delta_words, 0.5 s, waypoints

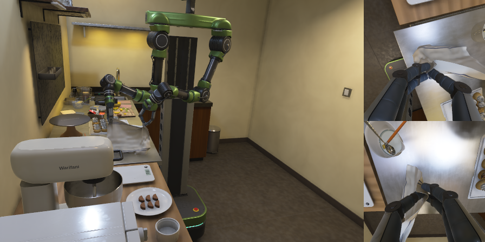R -407 517 1494, 3 100 1, -35 0 94, 0, tips 0 -7 145, 12 2 147, -12 2 147. L -180 517 1464, -14 98 -12, -99 -13 6, 0, tips 0 15 144, 12 3 145, -12 2 146. Camera 1606, 2 31 95, 100 -7 0

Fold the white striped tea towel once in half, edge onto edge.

R left 30 down 58 away 71 tipaway 4 cw 1 tipright 3t500519490i500483491m500484491 L left 30 down 58 away 72 tipnear 10 tipleft 13t500485494i500511493m500512493
